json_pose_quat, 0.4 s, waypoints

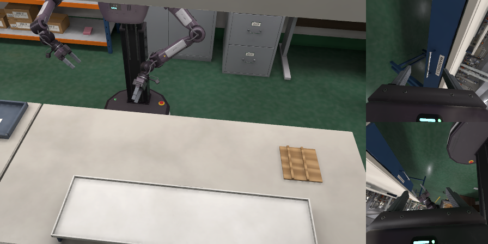R 304 -269 883, 20 73 -66, -95 -2 -31, 97. L 443 107 765, 78 -25 -58, 60 1 80, 82. Base. Camera 1907 478 2130, -69 -4 -72, -9 100 3
{"right": {"position": [0.304, -0.269, 0.883], "rotation": [0.376, -0.691, 0.591, 0.177], "gripper": 0.097}, "left": {"position": [0.443, 0.107, 0.765], "rotation": [0.394, 0.664, 0.590, 0.235], "gripper": 0.082}, "base": [0.000, 0.000, 0.000]}

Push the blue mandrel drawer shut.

{"right": {"rotation": [0.376, -0.691, 0.591, 0.178], "gripper": 0.106}, "left": {"position": [0.393, 0.154, 0.796], "rotation": [0.375, 0.677, 0.605, 0.189], "gripper": 0.103}}
